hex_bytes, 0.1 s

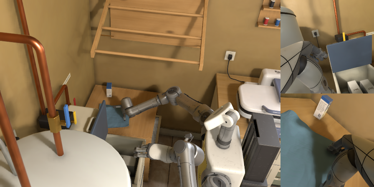R -68 1577 1708, -3 100 2, -2 -2 100, 104, tips 9 -11 133, 25 112 135, 6 112 135, -12 113 131. L 80 1040 871, -27 85 45, 95 32 -3, 104, tips 9 10 133, 25 -112 135, 6 -113 135, -11 -113 131. Camera 1595, 2 63 78, 100 -4 0

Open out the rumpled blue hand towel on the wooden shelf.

79E7D37FE7F87F883A00C800800800800800800800800800800800800800800800800800800000800800800800800800800800800800800800
